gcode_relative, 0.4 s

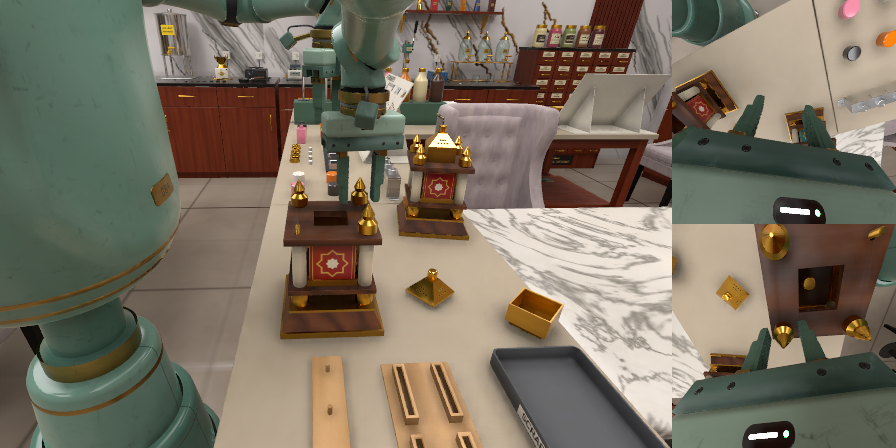R 400 90 174, 0 0 -100, -99 -14 0, 39. L 364 332 250, 0 0 -100, 57 82 0, 54. Base. Camera 325 -437 386, 7 89 -44, 100 -7 2

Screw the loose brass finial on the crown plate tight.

T1 G91 G1 X0.4 Y0.0 Z-0.1 A0.0 B0.0 C26.5 S38.8
